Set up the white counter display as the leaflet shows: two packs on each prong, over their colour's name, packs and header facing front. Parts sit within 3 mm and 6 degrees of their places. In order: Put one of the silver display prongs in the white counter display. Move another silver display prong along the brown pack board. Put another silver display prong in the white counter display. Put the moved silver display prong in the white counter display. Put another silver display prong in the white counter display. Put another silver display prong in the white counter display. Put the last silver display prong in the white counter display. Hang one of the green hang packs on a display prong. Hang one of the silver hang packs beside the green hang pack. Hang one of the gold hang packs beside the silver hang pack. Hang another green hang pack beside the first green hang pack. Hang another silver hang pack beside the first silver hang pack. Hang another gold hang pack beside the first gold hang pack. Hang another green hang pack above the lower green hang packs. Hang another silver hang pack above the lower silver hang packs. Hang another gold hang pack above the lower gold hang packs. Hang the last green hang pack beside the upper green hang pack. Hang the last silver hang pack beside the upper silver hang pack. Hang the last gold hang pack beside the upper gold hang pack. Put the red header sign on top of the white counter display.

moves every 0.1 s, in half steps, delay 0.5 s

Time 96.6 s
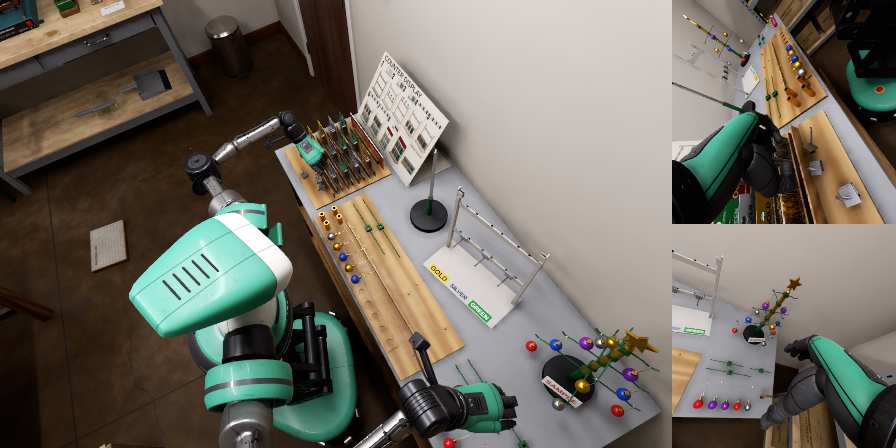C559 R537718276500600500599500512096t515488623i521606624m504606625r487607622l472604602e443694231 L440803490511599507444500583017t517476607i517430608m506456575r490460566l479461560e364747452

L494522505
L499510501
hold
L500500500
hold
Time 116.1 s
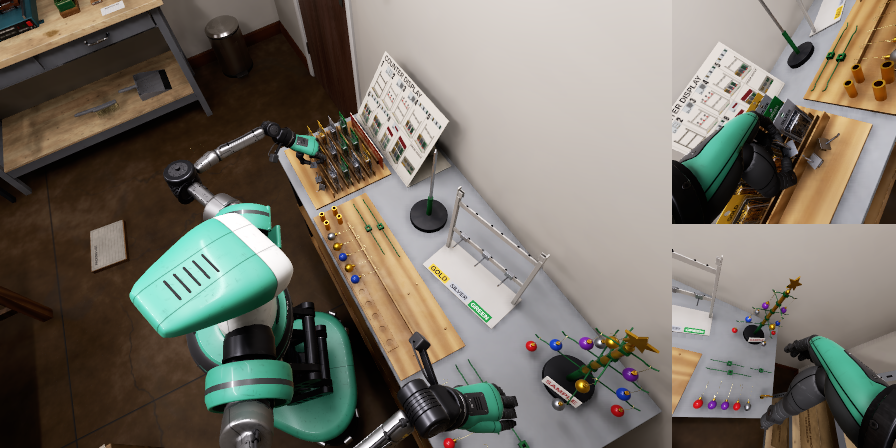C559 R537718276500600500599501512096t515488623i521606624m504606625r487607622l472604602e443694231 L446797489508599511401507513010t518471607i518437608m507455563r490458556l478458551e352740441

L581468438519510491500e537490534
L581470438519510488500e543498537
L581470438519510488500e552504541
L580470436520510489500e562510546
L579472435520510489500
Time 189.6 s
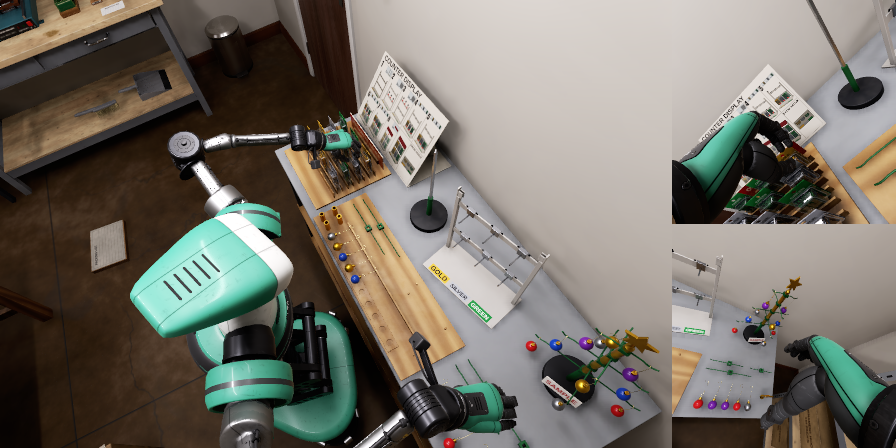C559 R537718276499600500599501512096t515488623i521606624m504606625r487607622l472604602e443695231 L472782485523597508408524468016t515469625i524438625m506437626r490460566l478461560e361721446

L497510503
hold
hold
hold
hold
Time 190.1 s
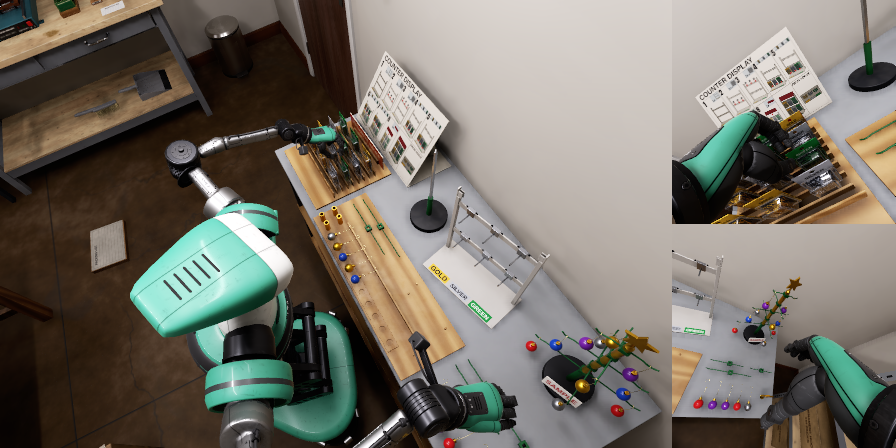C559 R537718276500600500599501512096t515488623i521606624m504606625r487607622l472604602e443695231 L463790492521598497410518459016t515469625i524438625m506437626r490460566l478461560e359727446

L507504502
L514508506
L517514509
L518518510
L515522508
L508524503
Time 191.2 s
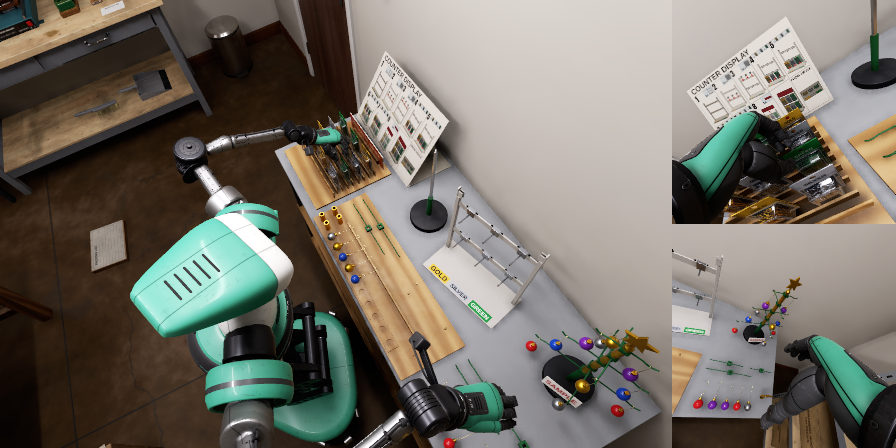C559 R537718276499600500599501512096t515488623i521606624m504606625r487607622l472604602e443695231 L467795495521598496411518459016t515469625i524438625m506437626r490460566l478461560e364728450

hold
hold
Lt500494500i500505500m500506500
hold
Lt500494500i500505500m500506500
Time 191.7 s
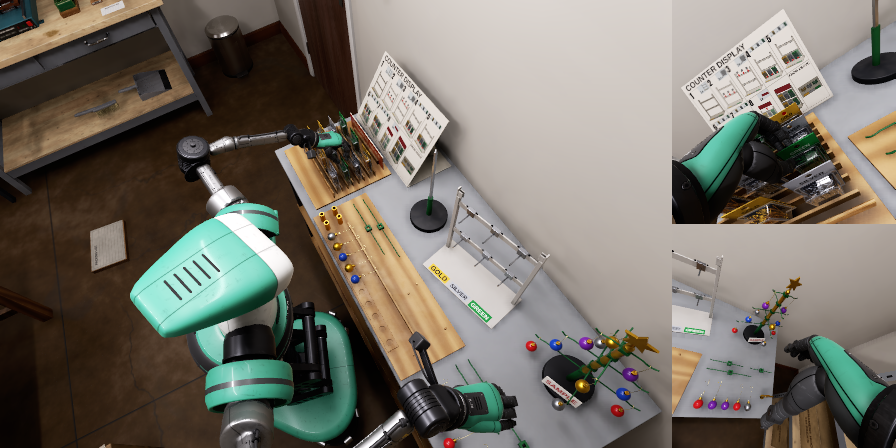C559 R537718276500600500599501512096t515488623i521606624m504606625r487607622l472604602e443695231 L468799495521598496411518459016t515469625i524438625m506437626r490460566l478461560e364729451

Lt500495500i500505500m500506500
Lt500495500i500505500m500506500
Lt500495500i500506500m500505499
Lt500496498i499502499m500502498
Lt501490496i499503498m500504497r500500498l501500498
Lt501485494i498505497m500506496r500500497
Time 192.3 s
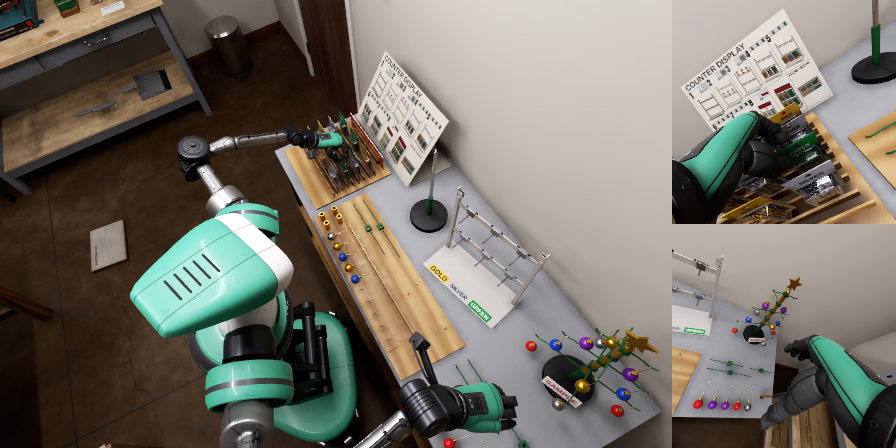C559 R537718276499600500599501512096t515488623i521606624m504606625r487607622l472604602e443695231 L467799495521598496411518459003t515462625i524444626m506444626r490460566l478461560e364729451

Lm500507497r500500497l501500497
Li498506498r500500497
Lr500500497l501500497
Lr500500497
L500498500r500500497l500500498
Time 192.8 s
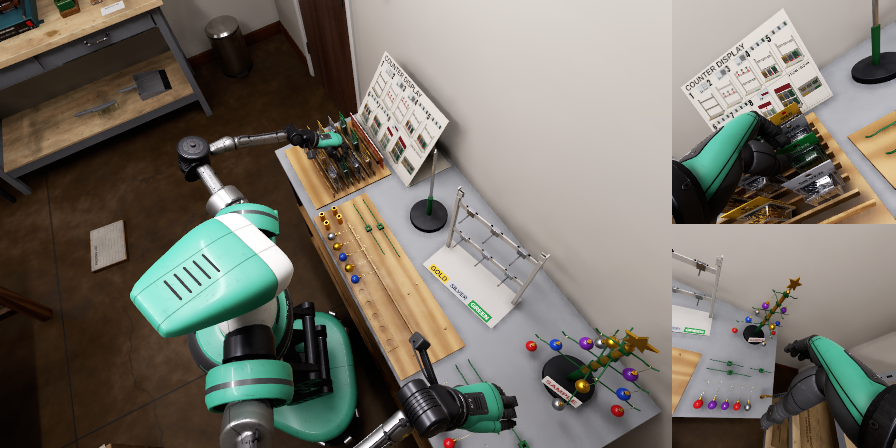C559 R537718276499600500599501512096t515488623i521606624m504606625r487607622l472604602e443695231 L467799495521598496411518459000t515459624i524446625m506447625r490460564l479461558e364729451

L500494500r500500497l500500498
L500490500
L500490500r499499498l500499498
L500488500
L500484500
L499480499r500498499l500499499
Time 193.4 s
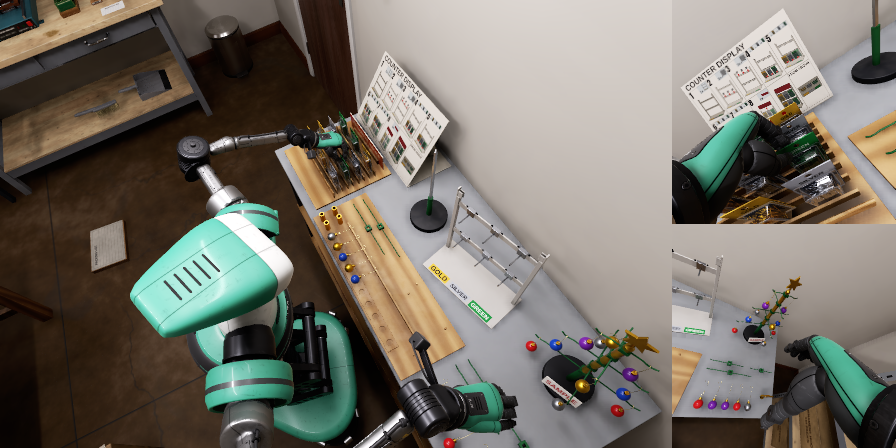C559 R537718276499600500599501512096t515488623i521606624m504606625r487607622l472604602e443695231 L468799495521598496411518459000t515458624i523446625m507447625r491460559l479461554e364729451

L499476499
L500464500
L500452500
L503446494
L508444485
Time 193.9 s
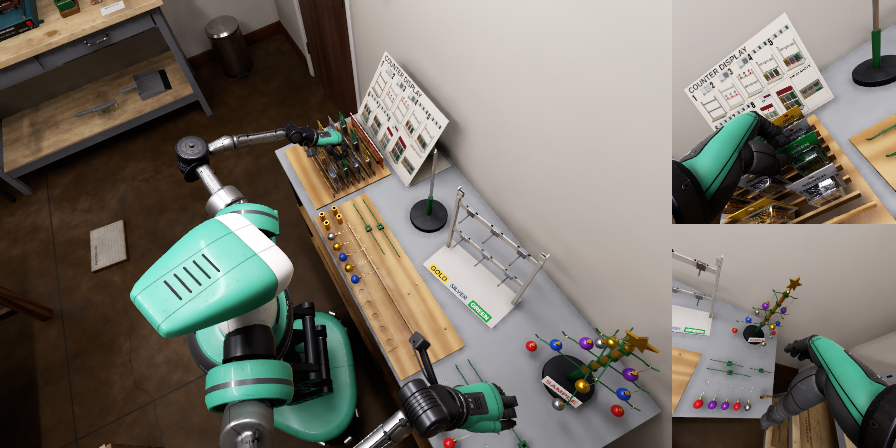C559 R537718276499600500599501512096t515488623i521606624m504606625r487607622l472604602e443695231 L468795495521598496411518459000t515458624i523446625m507447625r490459557l479460552e363728450

L515450467
L529462443
L542478422
L551492411500498500500
L555500407e529468511
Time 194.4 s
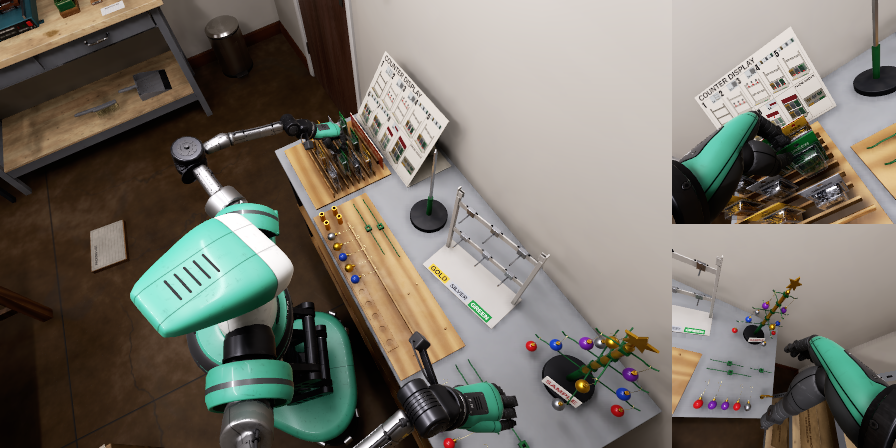C559 R537718276500600500599501512096t515488623i521606624m504606625r487607622l472604602e443695231 L468784494521598496411518459000t515458624i523446625m507448625r490458556l478459551e362725448

L560506406500496497500e535490522
L562510409e543512534
L564512413500496497500e552530544
L565512414500496497500e565544552
L565510414502494496500
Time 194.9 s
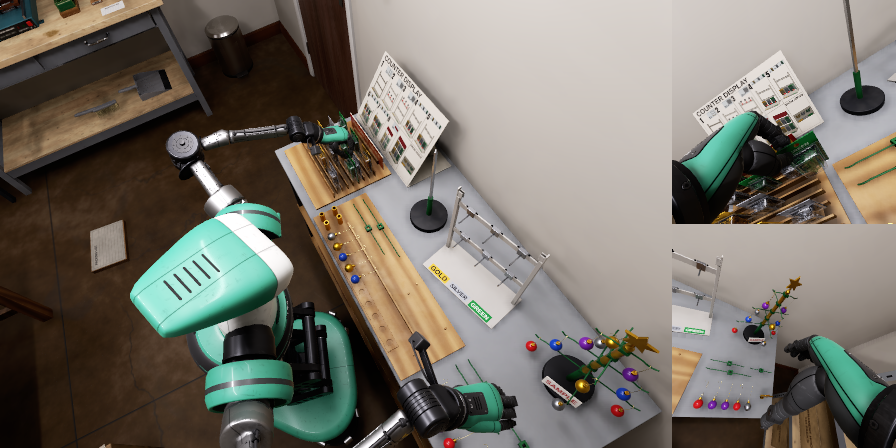C559 R537718276500600500599501512096t515488623i521606624m504606625r487607622l472604602e443694231 L478777475521598497411518458000t515458624i523446625m507448625r490458556l478459551e366716448

L565510414502494496500
L564512413500496497500
L565512412500496497500
L566512413502494496500
L565512414502494496500
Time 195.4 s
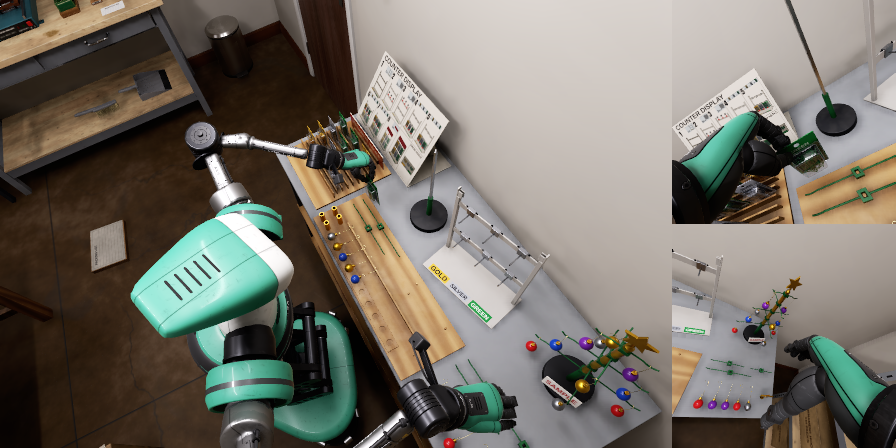C559 R537718276500600500599500512096t515488623i521606624m504606625r487607622l472604602e443694231 L497780448524597498413520454000t515458624i523446625m507448625r490458556l478459551e382724460

L562512411502496496500
L564512410502496496500e627576466
L564512410502496496500e622562452
L564510410502496496500e614552440
L564510410502494496500e606542431
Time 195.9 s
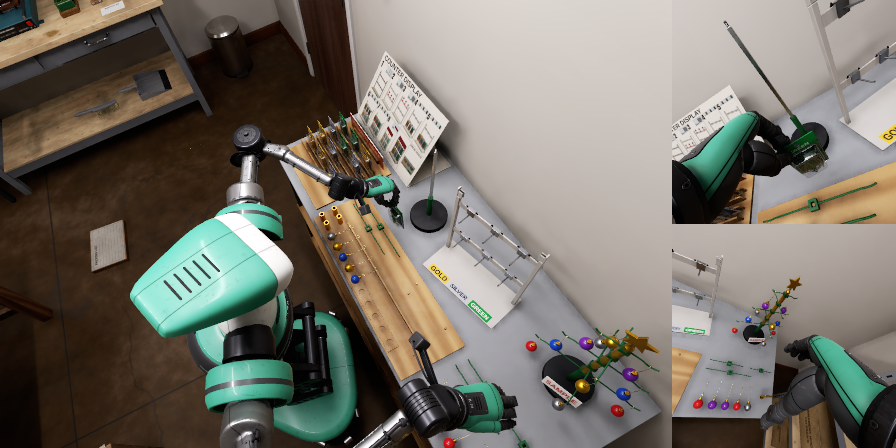C559 R537718276500600500599500512096t515488623i521606624m504606625r487607622l472604602e443695231 L513783427526596500416523451000t515458624i523446625m507448625r490458556l478459551e414746466

L564510410502494496500
L565508412502496496500
L565510412500496497500
L566508413500496497500e574508415
L566508413502496496500e565498412
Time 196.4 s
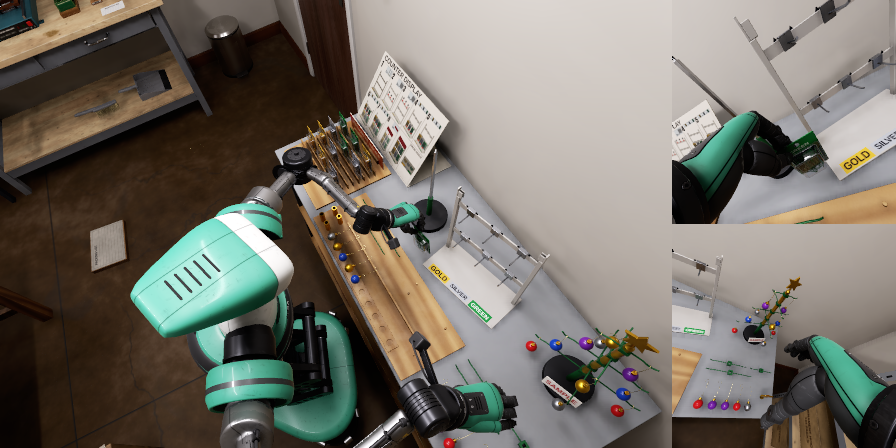C559 R537718276500600500599500512096t515488623i521606624m504606625r487607622l472604602e443694231 L530787402529596502419526447000t515458624i523446625m507448625r490458556l478459551e446763453

L569508416500496494500e558496407
L571506420e548492408
L570508432500498497500e540488411
L568504453500498497500
L560504476499498496500
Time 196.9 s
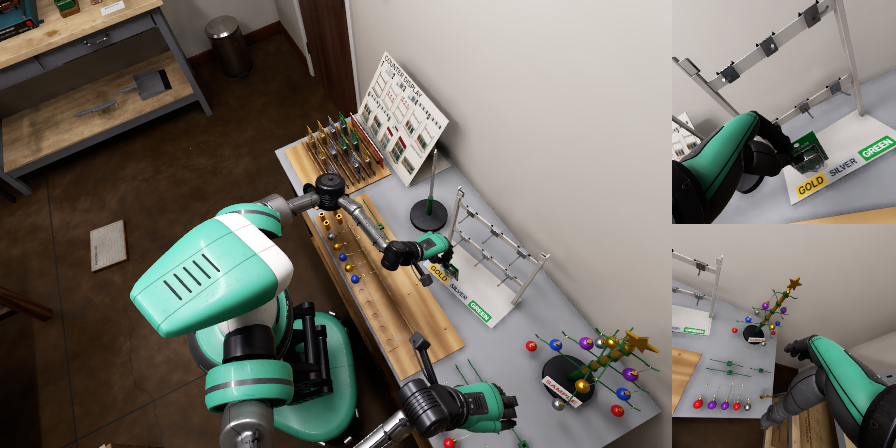C559 R537718276499600500599501512096t515488623i521606624m504606625r487607622l472604602e443695231 L548789378531595505423528444000t515458624i523446625m507448625r490458556l478459551e467767429

L547502497499498496500
L531500509
L517498512
hold
hold
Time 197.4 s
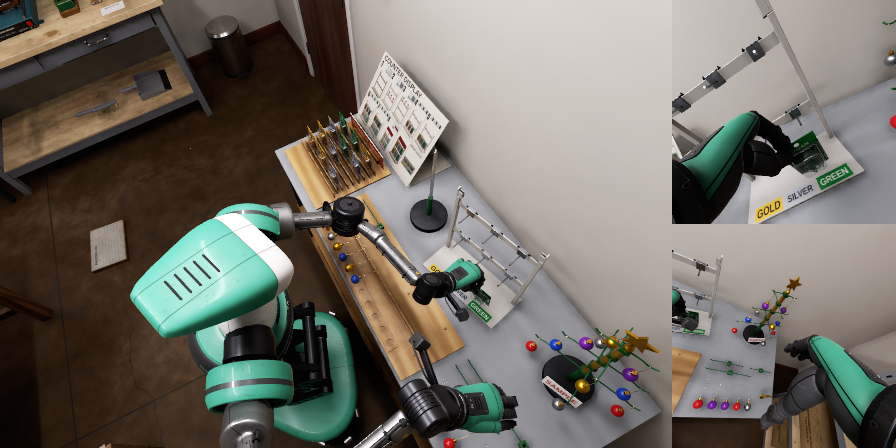C559 R537718276500600500599500512096t515488623i521606624m504606625r487607622l472604602e443695231 L567791360533594507425530441000t515458624i523446625m507448625r490458556l478459551e477764407

hold
hold
hold
L503502506504504499500
L507506510509508497500
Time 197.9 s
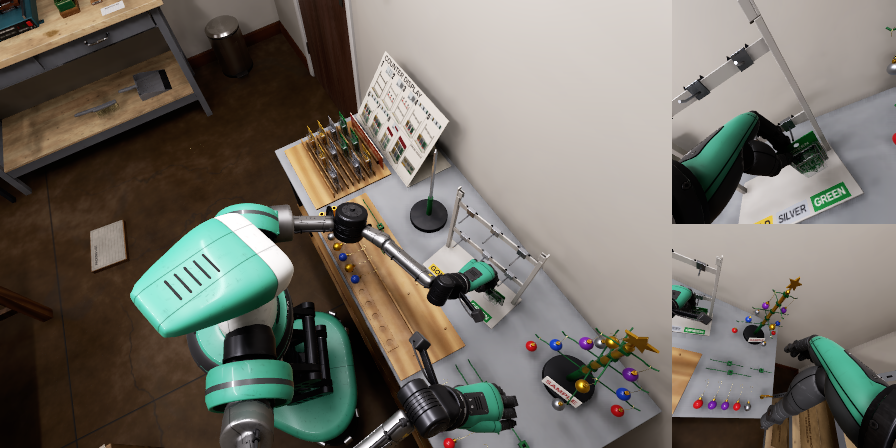C559 R537718276499600500599501512096t515488623i521606624m504606625r487607622l472604602e443695231 L573791361534594507426531441000t515458624i523446625m507448625r490458556l478459551e477763405

L511504512
L512500513
L512498510
L510500510
L510502507
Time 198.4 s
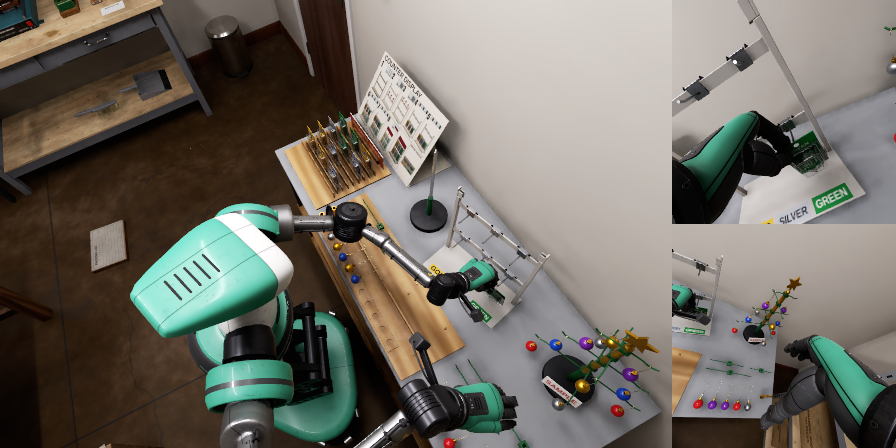C559 R537718276499600500599501512096t515488623i521606624m504606625r487607622l472604602e443695231 L573792362535593509424534444000t515459624i523446625m507448625r490458556l478459551e477763406

L511502509497500503500
L508502509496500504500
L505502506494502505500
L505502506496506507500
L504500504496510507500
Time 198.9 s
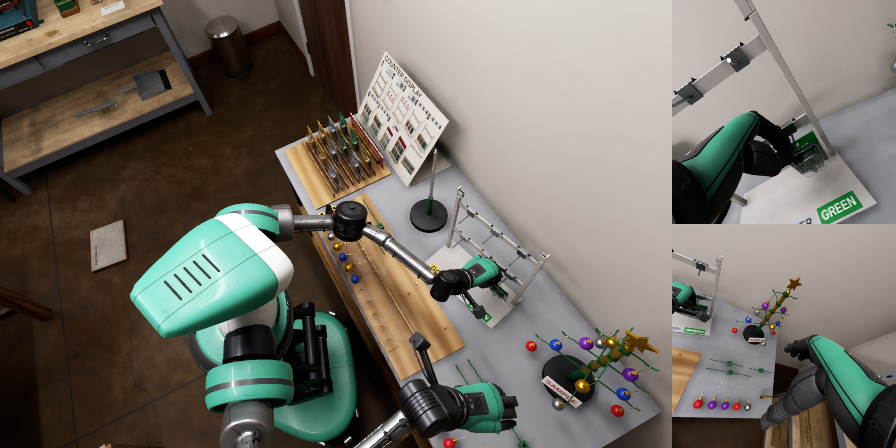C559 R537718276499600500599501512096t515488623i521606624m504606625r487607622l472604602e443695231 L577793365535593509424534445000t515458624i523446625m507448625r490458556l478459551e477762406

hold
L500500500499502501500
hold
hold
Lt500505500i500501500m500501500l501500500
